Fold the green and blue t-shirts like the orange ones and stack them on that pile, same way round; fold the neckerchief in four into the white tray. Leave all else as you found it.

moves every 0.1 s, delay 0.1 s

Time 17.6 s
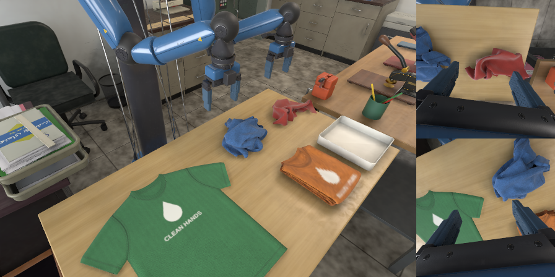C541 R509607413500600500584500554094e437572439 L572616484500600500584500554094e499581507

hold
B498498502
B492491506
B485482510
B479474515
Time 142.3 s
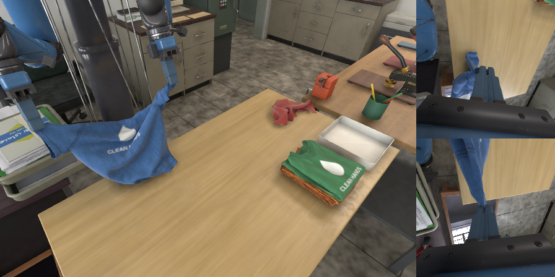C541 R394593364522593470574464443002e364577450 L471593420522593470554463425003e453578508

hold
hold
hold
hold
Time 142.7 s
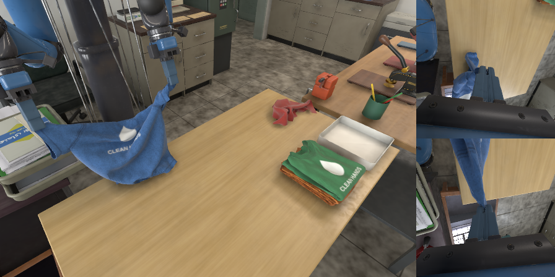C541 R395593364522593470574464443002e363577450 L472593420521593470555463425003e453578507

hold
hold
hold
hold
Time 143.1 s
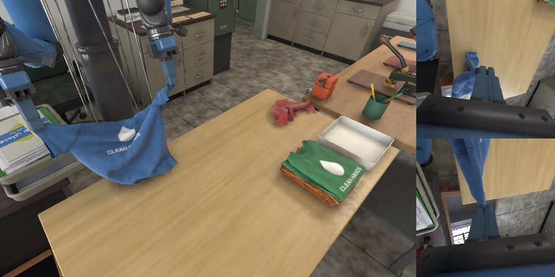C541 R394593364522593470574464443002e363577450 L471593420522593470554463425003e453578507

hold
hold
hold
hold
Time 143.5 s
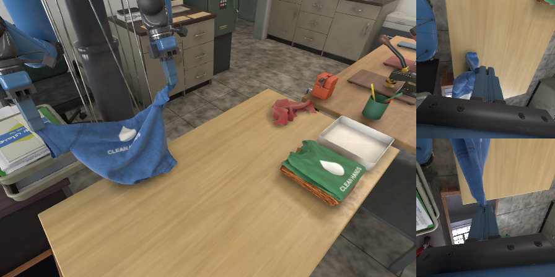C541 R394593364522593470574464443002e363577450 L471593420522593470554463425003e453578507

hold
hold
hold
hold
hold
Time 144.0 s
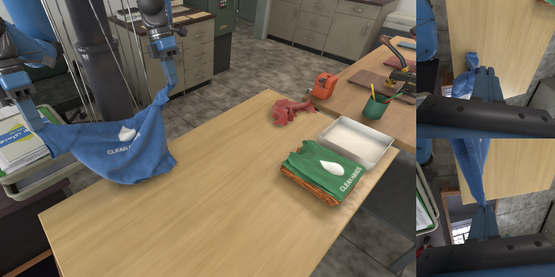C541 R394593364522593470574464443002e363577450 L471593420522593470554463425003e453578507

R501498499500500499500 L501498499498496501500
R503497498499500499500 L503497498496491502500
R504495497498501498500 L506496497495487503500
R505494496498501497500 L507494496494485504500
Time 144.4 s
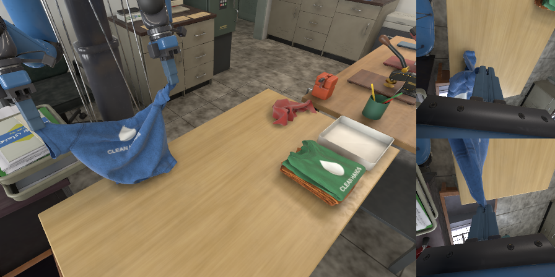C541 R395592364523592469573462443002e363577449 L472592420522592468562461432003e453578507

R505494496499500497500 L507494496494484504500
R505494496499500497500 L506494497494483504500
R505494496498500498500 L506494497493483504500
R505493496498501498500 L507494497493484504500
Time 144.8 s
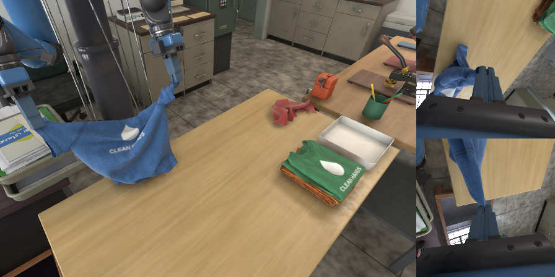C541 R397589362527590466571458444002e364577448 L475589418525591466579461453003e453578506

R505493496498501497500 L507494497494484504500
R505494496498500497500 L507493497494483504500
R506494496498500497500 L506494498494483505500
R506493496498501497500 L506494498493484505500
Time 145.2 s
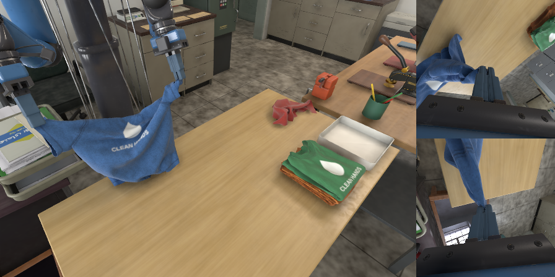C541 R400587360530588463569453445002e364577447 L478587417528589464591463479003e453578505

R505493496499501497500 L507494498493484504500
R505494496499500497500 L507494499494484504500
R505494495498500498500 L506493499494484504500
R505493495498501498500 L506493499493484504500
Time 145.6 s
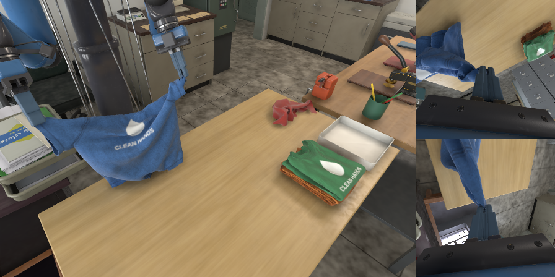C541 R402584358534586461567449445002e365578445 L481584416531587462595469506003e453578504

R506493496498501497500 L506493498492484505500
R506493496498501497500 L506494498491485506500
R506493495498501497500 L506493499491485506500
R506493495499501497500 L506493500491485506500
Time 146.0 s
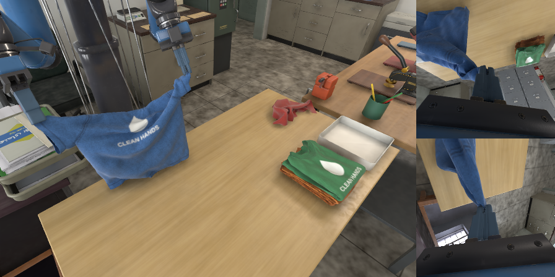C541 R405581356536583458564445446002e365578444 L484581415533585459593479532003e453578503

R506493495499502497500 L507493499491485506500
R506493495498502497500 L507493499491486506500
R506492495498501497500 L506492500491486505500
R506492495498501497500 L506493500492485505500
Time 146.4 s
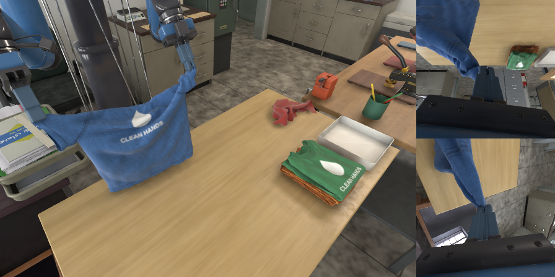C541 R407578354539581456560441446002e365578442 L487578415535582455584493554003e453578503

R506493496498502497500 L506493500492485506500
R506493496499502497500 L506493500491485506500
R506493495499501497500 L507493500491485506500
R506493495498501497500 L507493501491486506500
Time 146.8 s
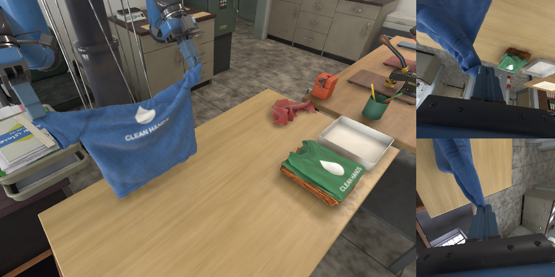C541 R410575351541578453556438445002e366578440 L490575415538580453569509572003e453578503

R505493496498501497500 L506493501491486506500
R505493496498501497500 L506493501491485506500
R505493496498502497500 L506493500491486506500
R504494496 L506494500490486506500
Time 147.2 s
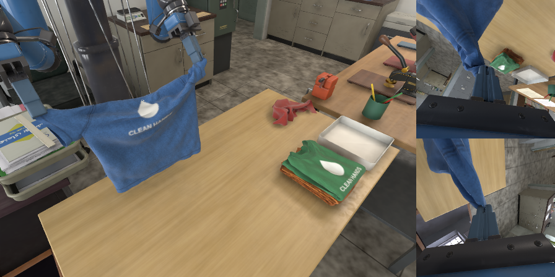C541 R413572349544575450552434446002e367578438 L493572415541577451550525583003e453578503

R504494497499501498500 L506494500490487507500
R505494497498500497500 L505493501489487507500
R505493497498500498500 L505493501489487507500
R504493497498501498500 L506494501489488507500
